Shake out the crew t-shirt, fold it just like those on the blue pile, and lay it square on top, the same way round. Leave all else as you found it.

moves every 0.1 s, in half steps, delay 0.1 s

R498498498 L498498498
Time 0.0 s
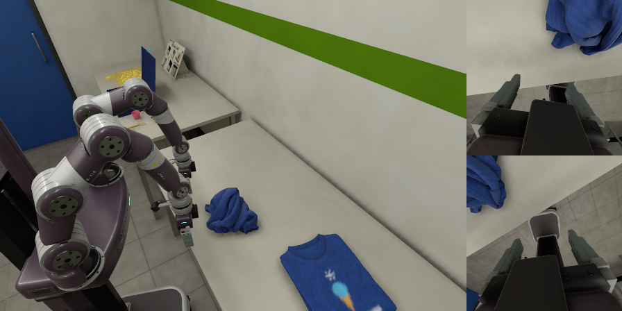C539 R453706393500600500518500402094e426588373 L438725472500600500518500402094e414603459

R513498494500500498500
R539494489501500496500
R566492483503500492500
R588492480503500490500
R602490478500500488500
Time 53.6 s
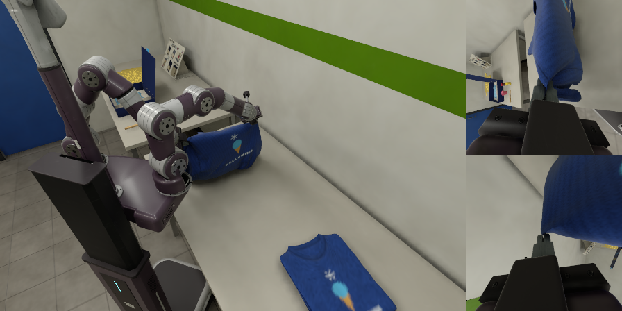C539 R520681541523562575407538498001e466609454 L440680492521568570512569429007e391582453

L503510492
hold
hold
hold
hold
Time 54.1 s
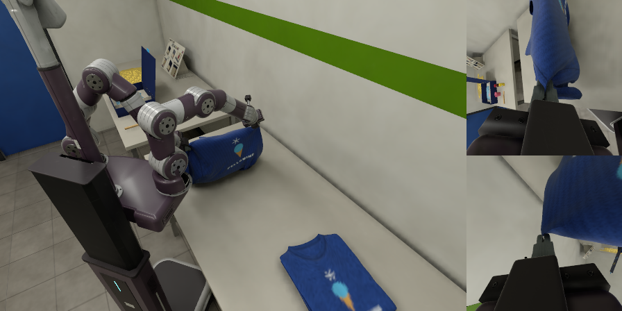C539 R521684539524564573408538497001e467610454 L441684489522571567512566426007e393584452

R498496498
R496494499 L496496497
R494494499
R496496499500500498500
hold
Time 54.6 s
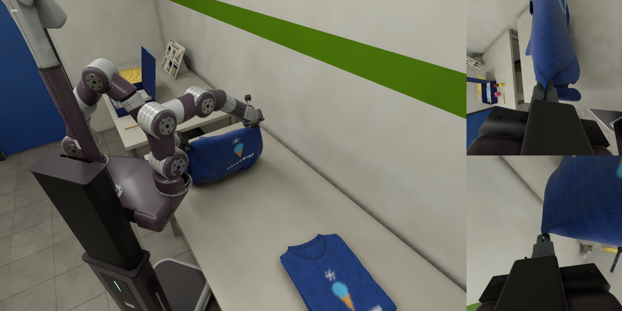C539 R520684538524564573408538497001e466610454 L441684489522571567512566426007e393584452

hold
R498496500
hold
hold
hold
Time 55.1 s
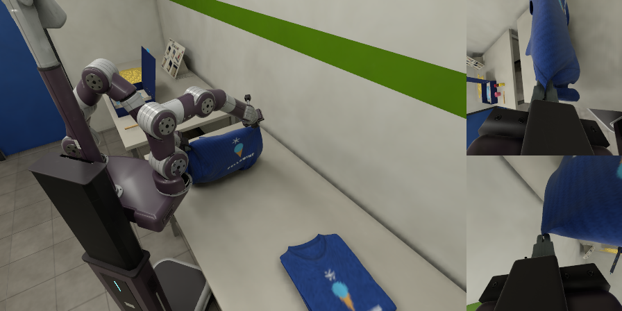C539 R521684539524564573408538497001e466610454 L441684489522571567512566426007e393584452

hold
hold
hold
hold
hold
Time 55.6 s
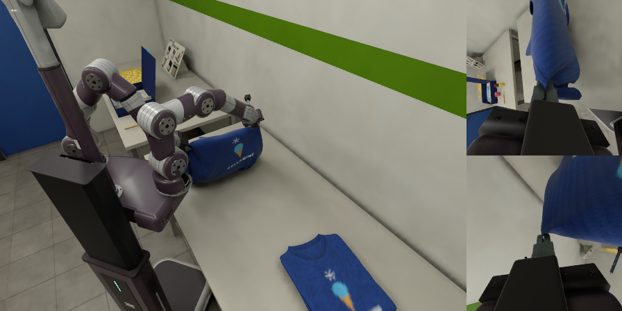C539 R520684539524564573408538497001e466610454 L441684489522571567512566426007e393584452

hold
hold
hold
hold
hold
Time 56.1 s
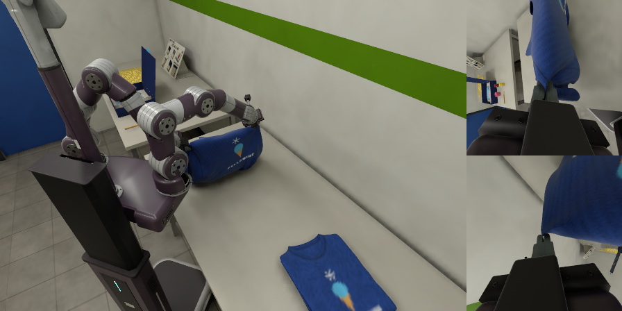C539 R520684539524564573408538497001e466610454 L441684489522571567512566426007e393584452

hold
hold
hold
hold
hold
R496498501
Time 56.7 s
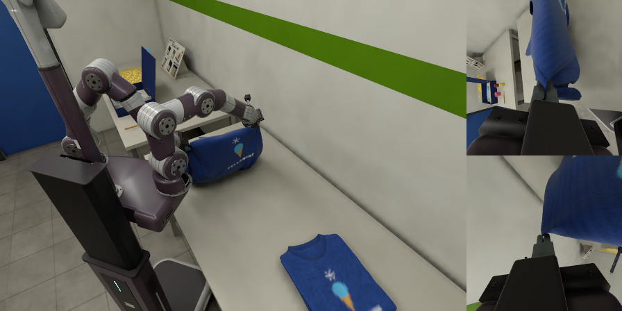C539 R520684539524564573408538497001e466610454 L441684489522571567512566426007e393584452

R494498503 L494498503 B499499499
R491498507 L493498505 B499498498
R487496512500498500500 L489498508500498500500 B498497497
R484496516 L485498510 B497495496
R479498521500498500500 L482498515500498500500 B495494495
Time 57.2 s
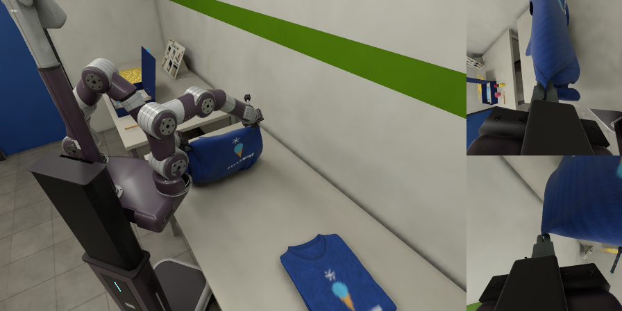C539 R520684539524564573408538497001e467610454 L441684490522571567512566426007e393583452

R475496524502498500500 L480498517500496500500 B494493494
R471496528502496500500 L478500519 B494491492
R470496532500496500500 L475498524502496500500 B494490491
R469498538500496500500 L473498526502496500500 B493490491
R465498541500496500500 L471498528500496500500 B492489490
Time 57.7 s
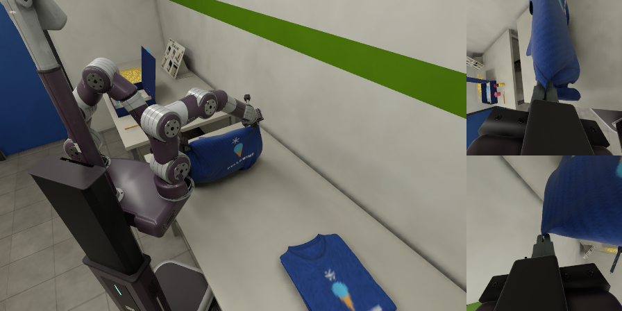C539 R520684539524565573408538497001e469610451 L441684489522571567512566426007e395582451

R459496542502494498500 L468498531500496500500 B491488489
R457496542502494498500 L466498531500494500500 B490487488
R457496544502494500500 L466498531500494500500 B490487488
R458496546500496500500 L466498533500494500500 B490486488
R458498550500494500500 L466498535 B490486488
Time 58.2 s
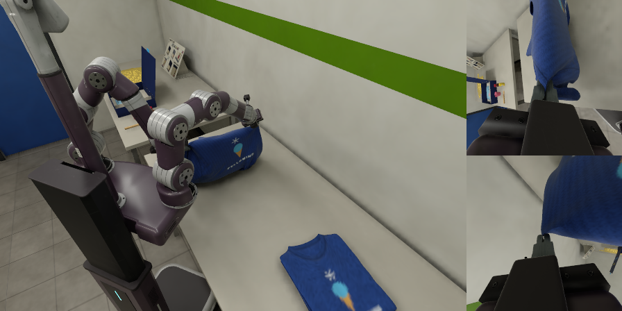C539 R520684539524564573408538497001e472610448 L441684489522571567512566426007e397581448

R456498550500494500500 L464498535502494500500 B490486487
R456496548502494500500 L464498535502494500500 B490486487
R456494548 L466498533500494500500 B490486488
R458496546500496500500 L466498531500494500500 B491487488
R460496546500494500500 L466498533 B491487488
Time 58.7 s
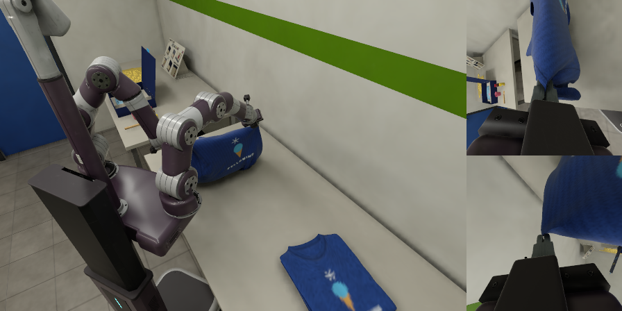C539 R520684539524564573408538497001e476610445 L441684489522571567512566426007e399580446

R462496545502494500500 L468498533500496500500 B491488489
R463496541 L470498530500494500500 B491488490
R465496537500496500500 L471498526 B492489490
R468496535500496498500 L473498524502496500500 B493490490
R470498532500496500500 L477498521502496500500 B493491491
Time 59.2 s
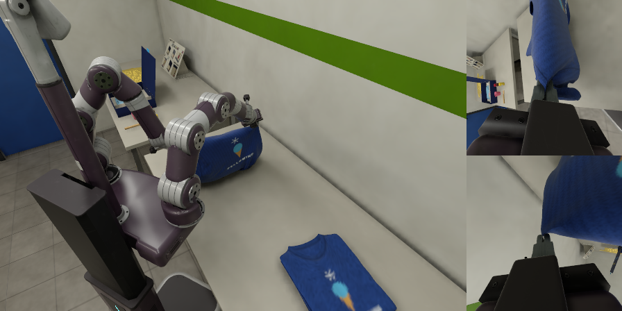C539 R519684539524565573408538497001e480610444 L440684490522571567512566426007e401579443

R474498530502496500500 L479498521 B494492493
R477496523 L482498517500498500500 B495493494
R482496519500498500500 L483498512500498500500 B496494495
R486498514500498500500 L487498510500498500500 B497495496
R489498510 L491498505500498500500 B498497497
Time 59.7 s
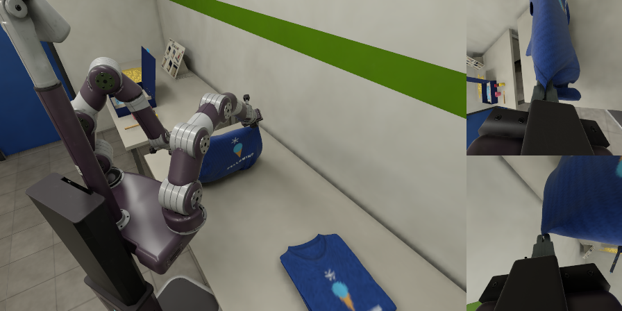C539 R519684539524565573408538497001e482610443 L440684489522571567512566426007e402579441

R493496505 L494498503 B499498498
R496496503
hold
hold
hold
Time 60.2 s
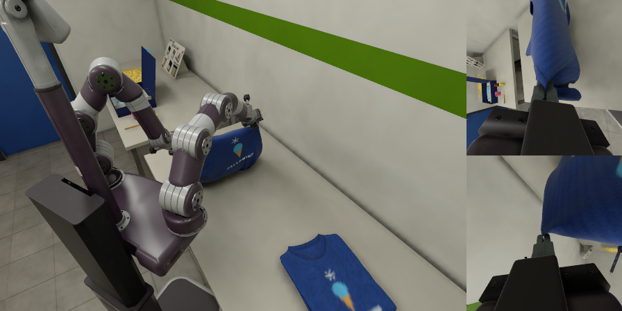C539 R519684539524564573408538497001e482610442 L440684489522571567512566426007e403579441

hold
hold
hold
hold
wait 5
B498497499
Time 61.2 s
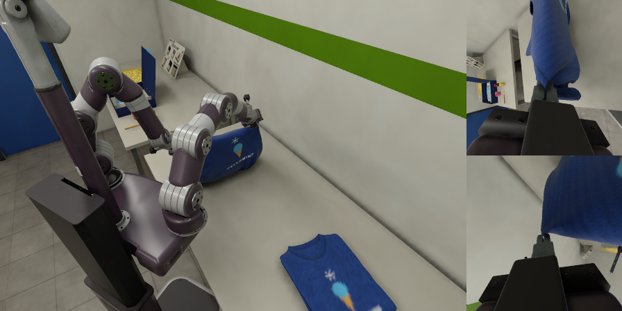C539 R519684539524564573408538497001e482610442 L440684489522571567512566426007e403579441

B492488497
B484475494
B476464491
B470457489
B469454488
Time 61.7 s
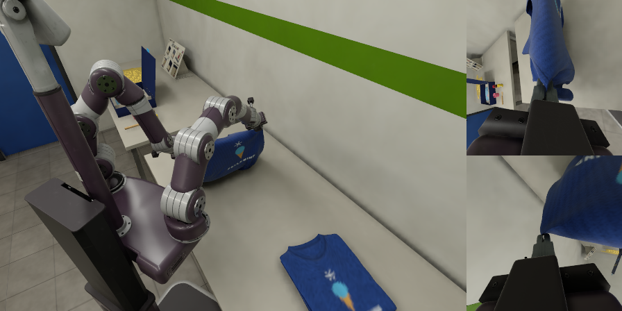C539 R526684529525565572408538498001e488610431 L446684480523571566511566426007e408579431

B471457489
B476465491
B484477494
hold
hold
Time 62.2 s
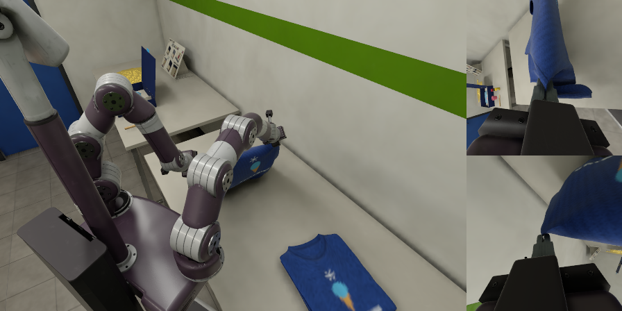C539 R542684501527564572407538502001e499610408 L461683455525570566508567426007e420579410

hold
hold
hold
hold
R499496494
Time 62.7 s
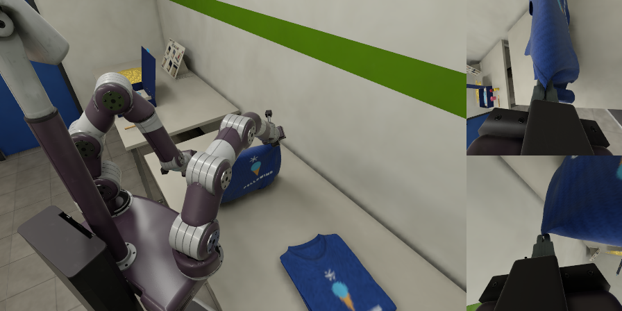C539 R542684502528564571408538502001e499610407 L460684457526571566509566426007e420579409

hold
hold
hold
hold
R506512487498498500500 L506514485498498500500
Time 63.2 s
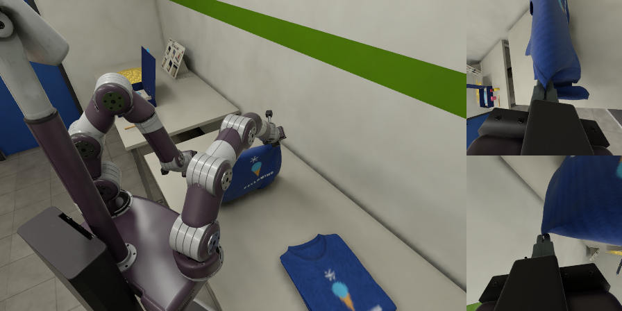C539 R542684502528564571408538502001e499610407 L460684456526571566509566426007e420579409

R513530476496496499500 L515530474494494501500
R522550467494494499500 L523548463490490501500
R527558460492492499500 L528558456488488502500
R528566454490490497500 L532566451486488502500
R526566454490490497500 L532568449484488502500
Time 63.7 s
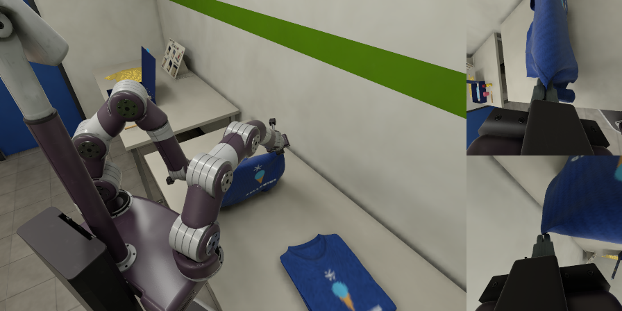C539 R546693496525567569408538496001e503616405 L465693450520575564513562423007e431585408

R524566454490490497500 L530568450484488500500
R524566452490492497500 L527570448484488500500
R522566455490490497500 L530568450484486500500
R523568459490490497500 L530566450482484500500
R525566458488490498500 L530566452482484502500
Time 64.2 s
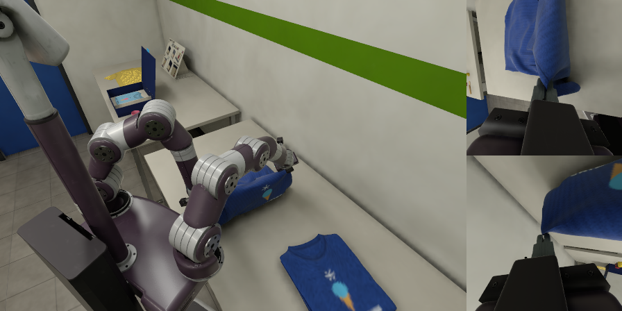C539 R553711484520573565410539484001e509627402 L473712437511582555522552418007e448597403

R524564456488488498500 L528566452480484503500
R524566452486486498500 L526568450478482501500
R524568452486486498500 L525568448478482501500
R524568454485488496500 L528568450480482501500
R524568456487490496500 L530570452482484500500
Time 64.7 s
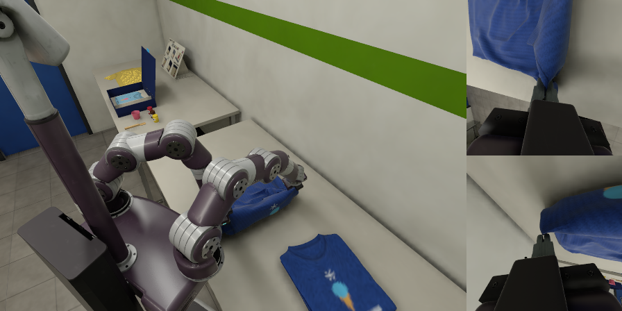C539 R560730472514581558413538469001e517637400 L481730424501591542535539415007e460611400

R526570452490492497500 L530570452484486500500
R526572450492492497500 L528570452486488500500
R526570450492492497500 L530568452486488500500
R524566452490490497500 L528566452484486500500
R517552461490490497500 L522552465484486500500
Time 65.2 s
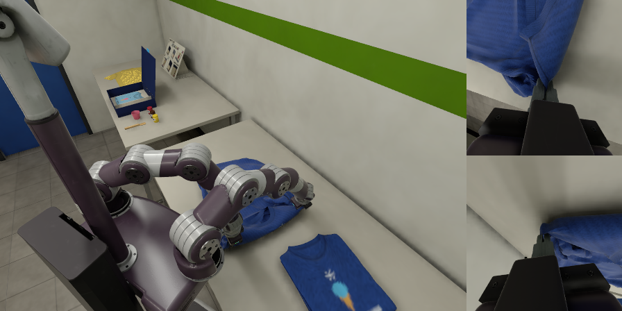C539 R568749460511585551417536458001e524651398 L489749411494595529545529416007e468629396

R509536475492492497500 L511536478486490500500
R502514488 L505518491492494497500
R497502494498500498500
hold
hold
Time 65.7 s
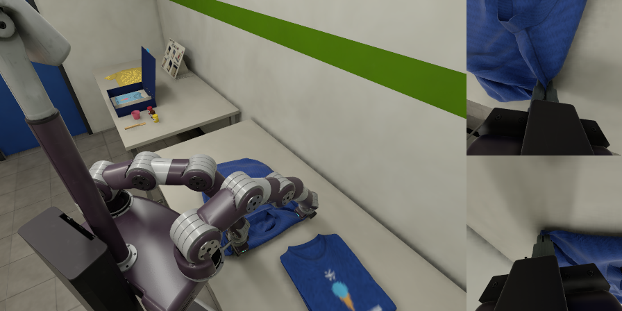C539 R571758454510588546420535451001e527657396 L492758406492598520552521417007e470637396

hold
hold
hold
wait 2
R498498500500500500540
hold
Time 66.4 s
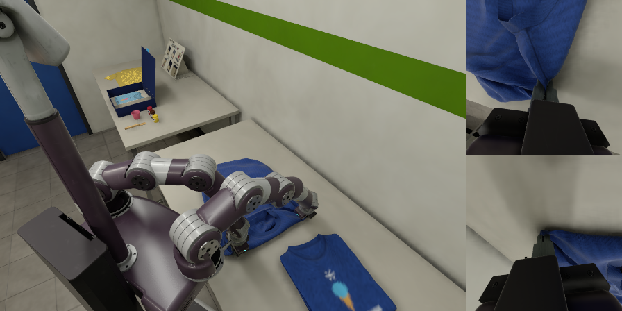C539 R571758454510588546420535451003e527657396 L492758406492598520552521417007e470637396

hold
hold
hold
hold
R493482495
R491458493
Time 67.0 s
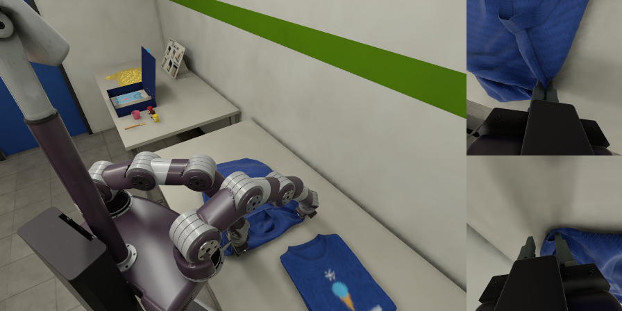C539 R571757454510588546420534451041e528657396 L492758406492598520552521417007e470637396

R491424495
R484406498500498502500
R473400506503496508500
R461404513504496516500
R451410525507496519500
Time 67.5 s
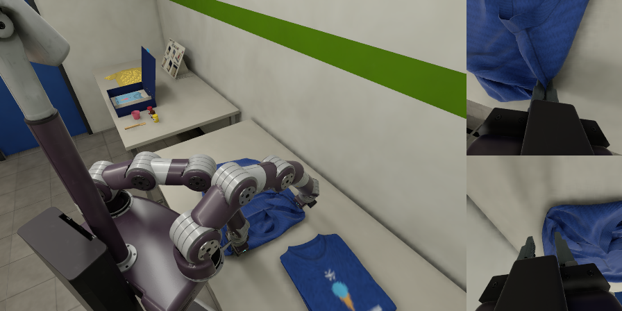C539 R567737454507588548419533451041e526639395 L492758406492598520552521417007e470637396

R446412533506496517500
R441416538504496516500
R439416539504496514500
R439416539504496512500
R439416540504496512500 L498498498
